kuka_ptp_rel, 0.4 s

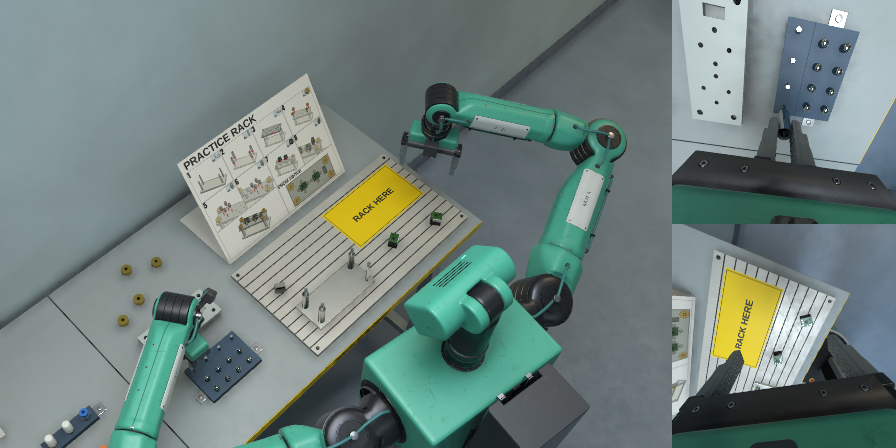R joints 117 61 -98 110 -73 100 -81, 513 -325 194, 0 0 -100, -76 -65 -1, 110. L joints 109 76 -103 123 -83 92 -34, 451 380 78, -1 0 -100, -98 -17 1, 16. Torso joints 542. Base. Camera -269 593 1616, 44 -36 -82, -59 -81 4

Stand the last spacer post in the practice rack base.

R: PTP_REL {A1 0.02, A2 -0.04, A3 0.01, A4 -0.10, A5 0.04, A6 0.05, A7 -0.05}
L: PTP_REL {A1 7.18, A2 -4.66, A3 4.61, A4 -1.69, A5 8.99, A6 7.58, A7 4.20}
L: GRIP(11.6)
